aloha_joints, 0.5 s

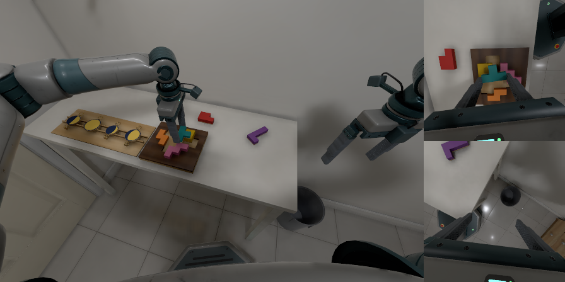R joints 86 88 -77 138 -83 96 -129, 358 -429 148, 0 0 -100, 0 -100 0, 128. L joints 87 26 -90 106 87 -89 -25, 565 70 80, 0 -1 -100, -97 25 -1, 70. Torso joints 630. Camera 129 -9 568, 61 -6 -79, -10 -100 0
[1.527, 0.457, -1.579, 1.850, 1.519, -1.546, -0.434, 0.55, 1.494, 1.534, -1.336, 2.414, -1.454, 1.676, -2.256, 1.00, 0.630]

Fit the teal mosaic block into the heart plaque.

[1.513, 0.582, -1.586, 1.930, 1.506, -1.541, -0.608, 0.46, 1.493, 1.534, -1.336, 2.412, -1.454, 1.676, -2.258, 1.00, 0.630]
